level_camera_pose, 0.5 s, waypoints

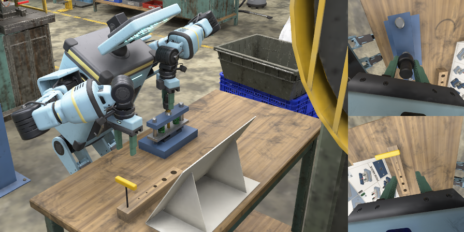R -159 724 1177, -1 100 0, -79 0 61, 50. L -30 758 1575, 0 100 0, 49 0 -87, 39. Base. Camera 940, 0 46 89, 100 1 0
R460681544499600500421500561050 L493689644500600500549500413039 B500500500

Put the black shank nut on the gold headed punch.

L493690644500600500549500413030
